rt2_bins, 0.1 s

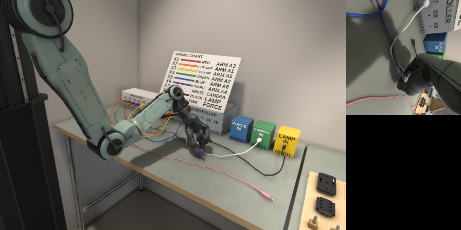R 427 376 33, 36 -61 -71, 57 74 -35, 0, tips 21 44 148, 21 71 150, 8 54 76, -13 52 67. Base. Camera 514 -430 493, -24 90 -36, 96 27 4

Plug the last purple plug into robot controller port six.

0 128 127 126 114 133 135 255 128 128 128 128 128 128 128 128 128 128 128 128 128 128 128
